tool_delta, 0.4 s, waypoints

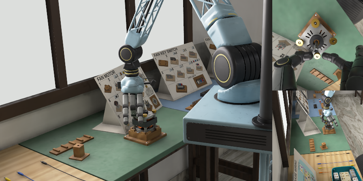R -42 606 1678, 0 100 0, -2 0 -100, 25, tips 0 -26 158, 30 121 160, 0 23 160, -30 120 161. Base. Camera 1524, -2 29 96, 100 6 0

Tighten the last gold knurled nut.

R500500500500500437499t500500500i500504498m500499500r500505496 B500500500
